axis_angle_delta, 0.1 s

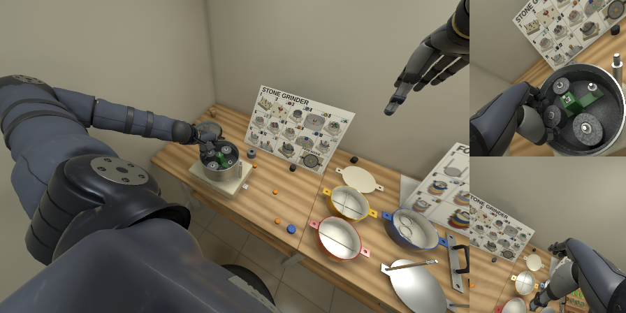R 550 3 517, 0 0 -100, 100 0 0, 96, tips 15 -12 123, 21 106 124, 4 106 125, -13 107 122, -28 104 102. L 411 443 136, 1 2 -100, -99 -14 -1, 32, tips 15 -14 124, 15 -79 125, 6 -43 74, -10 -40 66, -21 -39 60. Base. Head 40 52. Camera 108 49 711, 48 40 -78, 64 -77 0

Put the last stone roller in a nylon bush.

right position: 0.0 0.0 0.0; rotation: 0.19 -0.98 0.00 0.1; thumb: 0.0 0.0 0.0
left position: 0.0 0.0 2.6; gripper: 3.3; thumb: 0.0 0.0 0.0; index: 0.0 0.0 0.0; middle: 0.0 0.0 -0.1; ring: 0.0 0.0 0.0; little: 0.1 -0.1 0.0
base: 0.0 0.0 0.0
head: -0.1 0.0
